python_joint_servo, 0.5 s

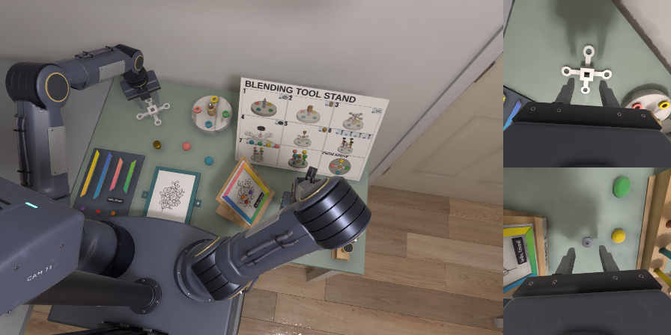R joints 40 20 3 131 -45 24 8, 277 -370 57, 0 0 -100, -7 -100 0, 46. L joints -9 55 -11 76 -14 51 46, 575 177 69, 0 0 -100, 57 -82 0, 47. Torso joints 541. Base. Camera -9 -276 1105, 36 6 -93, 17 -99 0
right.servo_j([0.693, 0.344, 0.051, 2.279, -0.792, 0.415, 0.138])
right.gripper.move(0.046)
left.servo_j([-0.150, 0.965, -0.183, 1.318, -0.250, 0.897, 0.810])
left.gripper.move(0.047)
torso.move(0.541)
base.move(0.000, 0.000, 0.000)

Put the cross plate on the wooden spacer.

left.servo_j([-0.130, 1.024, -0.190, 1.320, -0.254, 0.825, 0.810])
left.gripper.move(0.044)
